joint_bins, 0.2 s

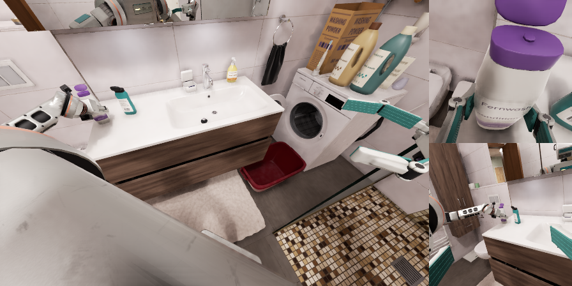R joints 29 36 -3 130 -90 80 -51, 413 -115 1185, 4 100 -7, 100 -4 -1, 144. L joints -41 64 43 99 -164 62 36, 443 856 904, 52 58 -62, 74 -67 0, 67. Torso joints 280. Head 24 49. Camera 122 32 1364, 60 27 -75, 41 -91 0

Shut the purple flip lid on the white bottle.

128 128 128 128 128 128 128 255 122 125 139 138 132 133 119 101 128 128 128
